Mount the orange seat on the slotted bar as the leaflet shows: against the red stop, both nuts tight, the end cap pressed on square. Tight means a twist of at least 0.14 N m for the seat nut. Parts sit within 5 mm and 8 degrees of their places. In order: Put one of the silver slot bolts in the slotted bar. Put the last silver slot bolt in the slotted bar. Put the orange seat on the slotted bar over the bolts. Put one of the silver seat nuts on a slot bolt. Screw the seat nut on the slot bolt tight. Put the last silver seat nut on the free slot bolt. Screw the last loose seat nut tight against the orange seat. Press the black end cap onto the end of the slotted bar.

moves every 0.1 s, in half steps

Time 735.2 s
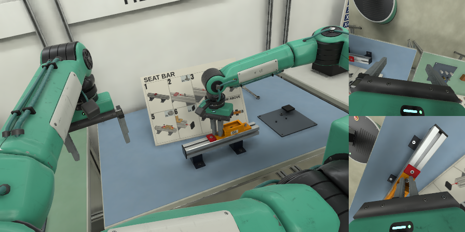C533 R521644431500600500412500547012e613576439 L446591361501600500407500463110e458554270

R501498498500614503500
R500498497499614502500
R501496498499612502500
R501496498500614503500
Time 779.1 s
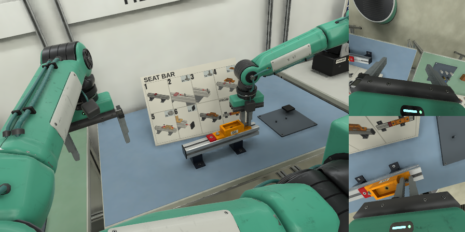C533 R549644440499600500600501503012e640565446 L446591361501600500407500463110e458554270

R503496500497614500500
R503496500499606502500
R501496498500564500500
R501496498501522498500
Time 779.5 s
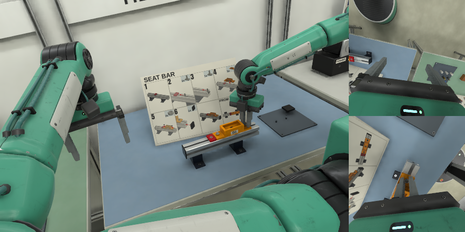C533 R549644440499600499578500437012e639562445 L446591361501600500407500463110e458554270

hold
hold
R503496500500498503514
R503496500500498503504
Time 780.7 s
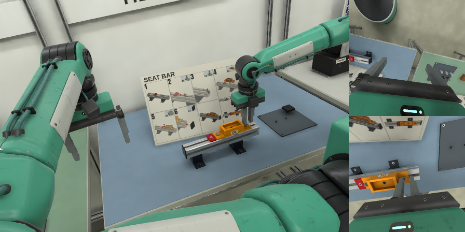C533 R551641440500600499590501543016e642566447 L446591361501600500407500463110e458554270

R503498500502384501500
R504498498500384500500
R502498497500386500500
R501500498502382501500e496512502
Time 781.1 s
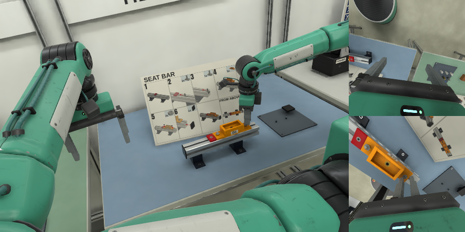C533 R551641440499600499534501594016e643571448 L446591361501600500407500463110e458554270

R501500498502384501500
R501498498501384498500
R504498498501384498500
R503498500500384500500
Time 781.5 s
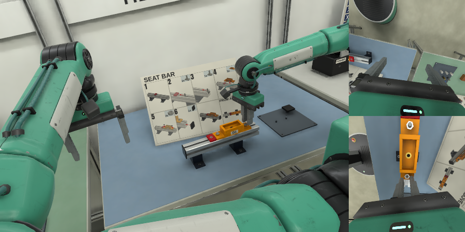C533 R551641440500600500448500585016e643574449 L446591361501600500407500463110e458554270

R503498500500384500500
R503498500500384500500
R504500498500384500500
R501498498502384501500e497508500
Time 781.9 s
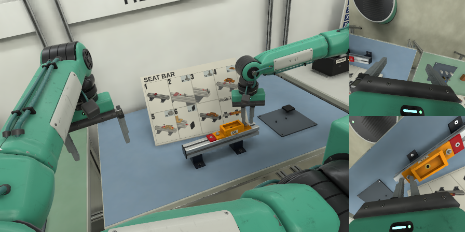C533 R551641440499600499400499502016e644578449 L446591361501600500407500463110e458554270

R501498498502384501500
R504498498501384498500
R504498498501384498504
R503498500500384500500
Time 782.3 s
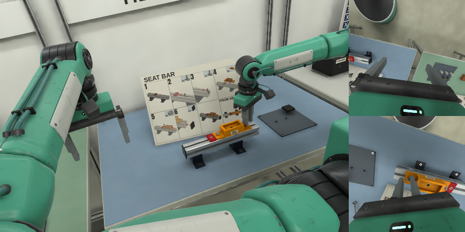C533 R551641440499600500436499423020e644580450 L446591361501600500407500463110e458554270

R503500500500392500500
R503498500500434500500
R501498498500478500500
hold
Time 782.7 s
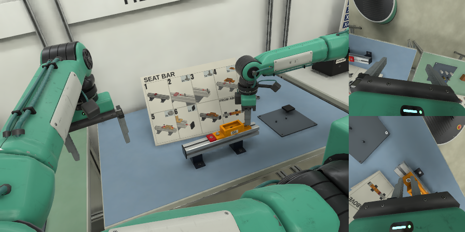C533 R551641440499600499483499401020e644581450 L446591361501600500407500463110e458554270

hold
R498502496
R492508494
R494512495e487500498
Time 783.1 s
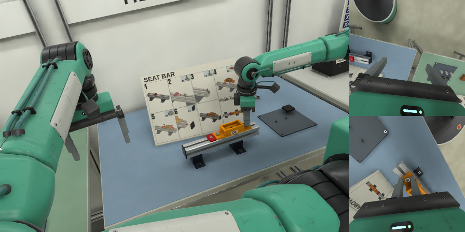C533 R550642440499600499483499401020e643582450 L446591361501600500407500463110e458554270

R498512499
R501506498502500501500
R504502498502500501480
hold
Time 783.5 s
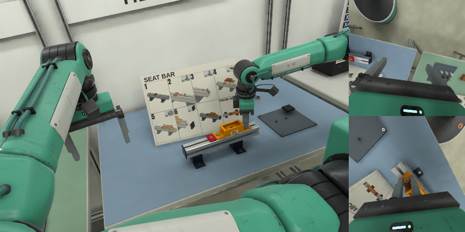C533 R549644439499600500483500401014e642582450 L446591361501600500407500463110e458554270

hold
hold
R501498498500508500500
R503498500500546500500
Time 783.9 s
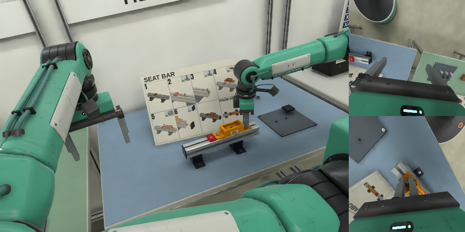C533 R549644439499600500480500402012e642582449 L446591361501600500407500463110e458554270

R503498500500586500500
R503498500499604502500
R503498500499608502500
R503498500499608502500
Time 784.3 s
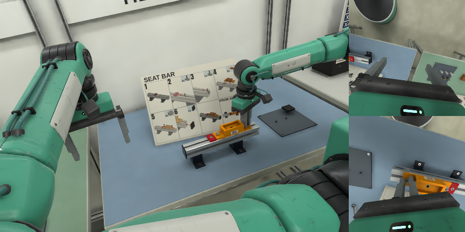C533 R549644440499600500419499441012e642581449 L446591361501600500407500463110e458554270

R503498500500608500500e497486498
R503498500500610500500
R503498500500608500500
R503498500499608502500
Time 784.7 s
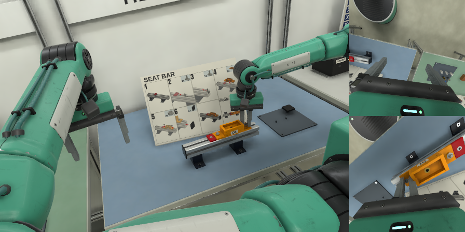C533 R549644439500600500402500520012e642579449 L446591361501600500407500463110e458554270

R503498500499608502500
R503498500500608500500e497486498
R504498498500608500500
R504498498500608500500
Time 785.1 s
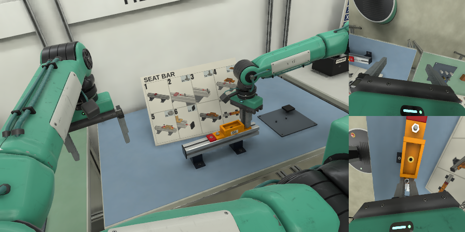C533 R549644440499600500449500586012e642576449 L446591361501600500407500463110e458554270

R504498498500608500500
R504498498500608500500
R504498498499608502500e495484496
R504498498499608502500
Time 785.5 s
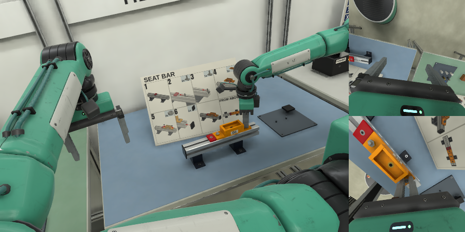C533 R549644440499600500529501596012e641573448 L446591361501600500407500463110e458554270

R504498498500608500500
R504498498498608499500
R504498498499608502500
R504498498500608500500e492482494
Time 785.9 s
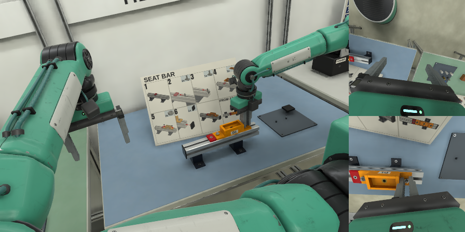C533 R549644440499600500590501543012e641570448 L446591361501600500407500463110e458554270

R504498498498608499500
R504498498499608502500
R504496498500608500500
R504496498498610499500
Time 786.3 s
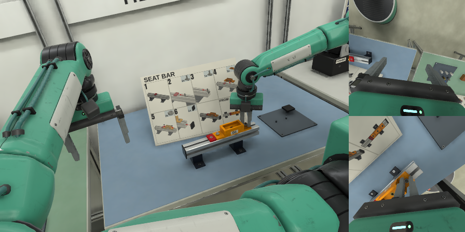C533 R549644440499600500592501462012e640566446 L446591361501600500407500463110e458554270

R503496500499602502500e490478493
R503496500499570502500
R503496500500536500500
hold
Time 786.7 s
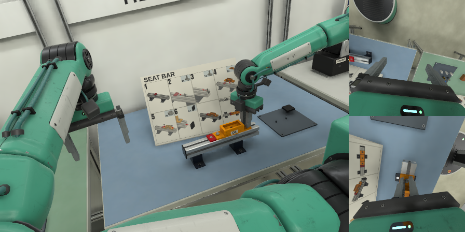C533 R549644440499600500560500420012e639563445 L446591361501600500407500463110e458554270

R503496500500504500500
hold
R503496500500502500500
R503496500500502500514
R503496500500502500504
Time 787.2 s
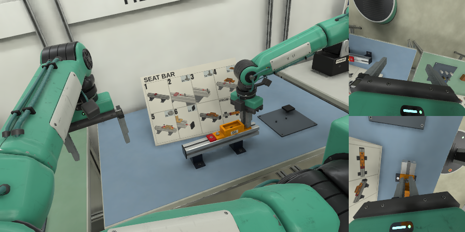C533 R549644440499600500559500419013e639563445 L446591361501600500407500463110e458554270

hold
R502486497
R502472497
R506456502499492502500
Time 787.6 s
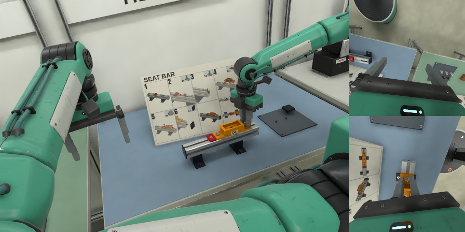C533 R549641440499600500558500419016e640561445 L446591361501600500407500463110e458554270

R516448509498480503500
R541466525495450504500
R562488541491418506500
R572500551487404508500
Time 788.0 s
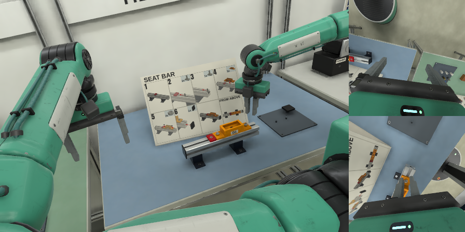C533 R557634445497600495584500446016e651562447 L446591361501600500407501463110e458554270

R573504549486400505540
R573510546486400502540
R573516546484400498534
R574522548486400495500
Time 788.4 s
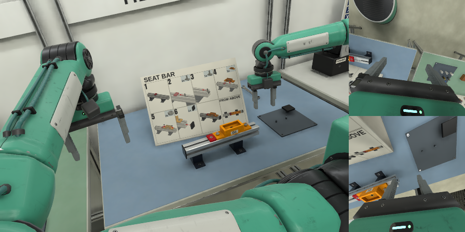C533 R573636456504598483598500520058e662572450 L446591361501600500407501463110e458554270

R574526548488400493500
R576528549487400490500e503518502
R576528552490400487500e499512502
R572526554492400487500e504510501
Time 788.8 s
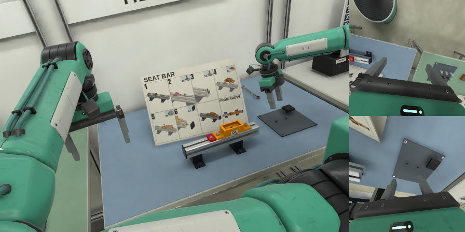C533 R589643468524596484557500582058e665577450 L446591361501600500407500463110e458554270

R573528556495400486500e510504500
R571528555498404486500
R565524550501412486500
R547516540501432488500
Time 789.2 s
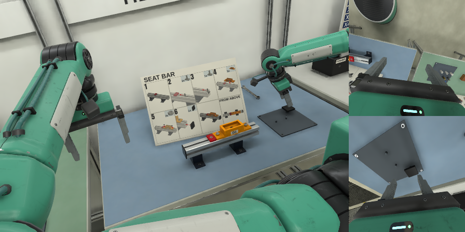C533 R604649480538592505488500599058e670577450 L446591361501600500407500463110e458554270

R531508525500456493500
R516502512501480496500
R503500502500494500500
hold
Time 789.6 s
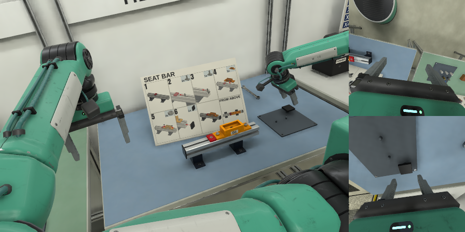C533 R608650484540591513468500595058e672577450 L446591361501600500407500463110e458554270

hold
R504510498502502501500
R502522497
R502530497
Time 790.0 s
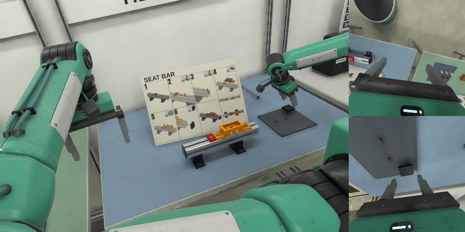C533 R608653483539591513469500595058e672578450 L446591361501600500407500463110e458554270

R501532498
R503528500
R503518500
R504508498
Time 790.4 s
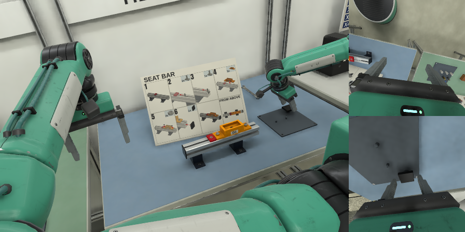C533 R607659484539591513469500595058e671581450 L446591361501600500407500463110e458554270

R502502497
hold
R503498500500500500460
R503498500500500500460
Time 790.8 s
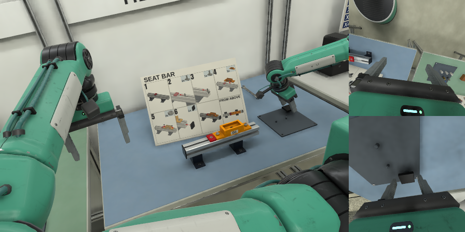C533 R608659483539591513469500595050e671581450 L446591361501600500407500463110e458554270

R503498500500500500460
R501500498500500500490
R501500498500500500490
R503500500500500500490
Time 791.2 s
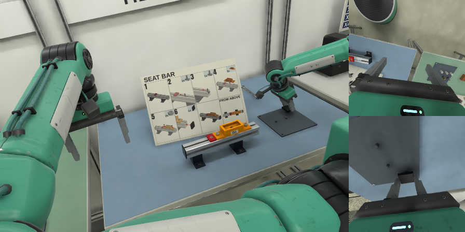C533 R607659483540591513469500595039e671581451 L446591361501600500407500463110e458554270

hold
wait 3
R504490498
R502480497
R500462497499500502500
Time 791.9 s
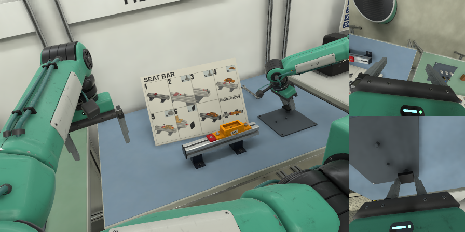C533 R608657483540591513469500595039e671581450 L446591361501600499407500463110e458554270

R498454493498500506500
R484466478492500524500
R469490462485500544500e553508492
R459502452482500559500
